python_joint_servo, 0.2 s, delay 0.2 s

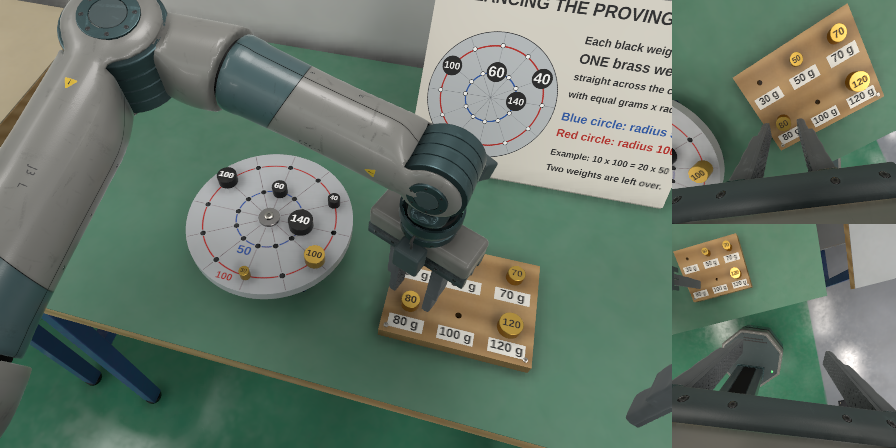R joints 128 46 -95 113 -57 100 -111, 476 -231 306, 0 0 -100, 0 -100 0, 128. L joints 102 26 -102 106 -81 80 -101, 564 76 66, 0 0 -100, 0 -100 0, 42. Torso joints 645. Base. Camera 260 -47 721, 42 35 -84, 62 -79 -2
right.servo_j([2.228, 0.808, -1.664, 1.976, -1.002, 1.740, -1.945])
right.gripper.move(0.128)
left.servo_j([1.786, 0.448, -1.786, 1.853, -1.418, 1.402, -1.768])
left.gripper.move(0.042)
torso.move(0.645)
base.move(0.000, 0.000, 0.000)

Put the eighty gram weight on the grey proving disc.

left.servo_j([1.771, 0.451, -1.794, 1.859, -1.437, 1.390, -1.764])
